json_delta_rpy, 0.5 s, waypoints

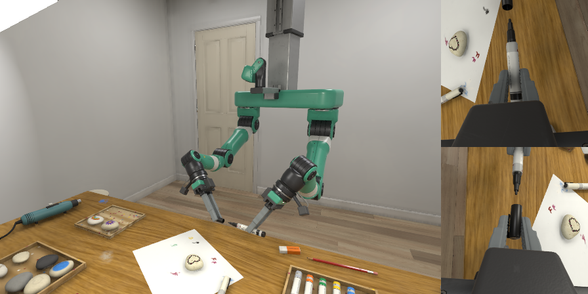R 546 56 59, 18 71 -68, 92 11 37, 17. L 526 190 61, 40 -45 -80, -91 -12 -39, 15. Base. Camera 1082 560 468, -73 -65 -22, -67 75 -1

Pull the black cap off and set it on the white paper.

{"right": {"position": {"x": 46.0, "y": -22.3, "z": -2.6}, "rotation": {"roll": 1.0, "pitch": 11.8, "yaw": -31.6}, "grip": 0.00}, "left": {"position": {"x": 0.2, "y": 0.0, "z": 0.2}, "rotation": {"roll": -0.1, "pitch": 0.1, "yaw": 0.1}, "grip": 0.00}}
